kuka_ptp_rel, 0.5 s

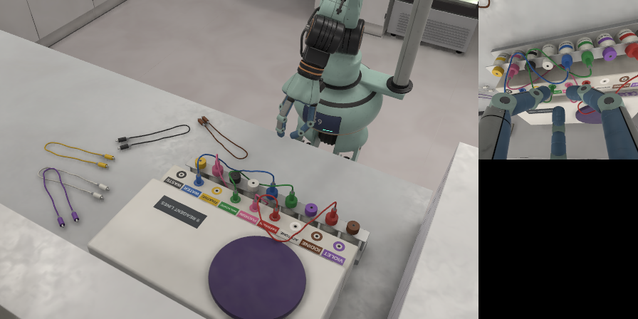R joints -11 7 102 -18 43 -27, 531 55 261, 41 -11 -90, 62 76 19, 24, tips 0 -20 147, 18 10 147, -17 11 147. Torso joints 298. Base. Camera 1360 392 1027, -62 -35 -70, -50 86 1

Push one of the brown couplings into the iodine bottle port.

PTP_REL {A1 11.01, A2 -5.51, A3 8.61, A4 7.12, A5 -1.11, A6 -23.43}
GRIP(24.7)
